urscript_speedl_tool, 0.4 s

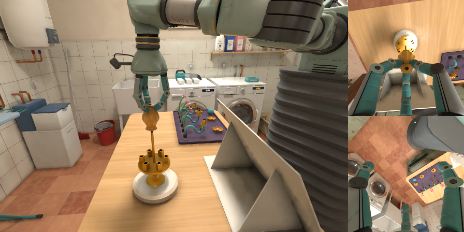R 587 -119 1034, 0 100 0, -88 0 -48, 142, tips 0 -82 147, 71 41 147, -71 41 147. L -69 154 458, -3 100 1, -46 -3 89, 18, tips 0 19 146, 15 -8 146, -14 -7 146. Base. Camera 452, -1 38 93, 100 2 0

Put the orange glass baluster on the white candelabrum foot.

speedl(in_tool([0.000, 0.000, 0.000, 0.00, 0.00, 0.00]), a=5) # right
rq_move(0) # right
set_thumb([0.000, 0.000, 0.000]) # right
set_index([0.000, 0.000, 0.000]) # right
set_middle([0.000, 0.000, 0.000]) # right
speedl(in_tool([0.000, 0.001, 0.014, 0.00, 0.00, 0.00]), a=5) # left
rq_move(249) # left
set_thumb([0.000, 0.000, 0.000]) # left
set_index([0.000, 0.000, 0.000]) # left
set_middle([0.000, 0.000, 0.000]) # left
set_base([0.000, 0.000, 0.000])
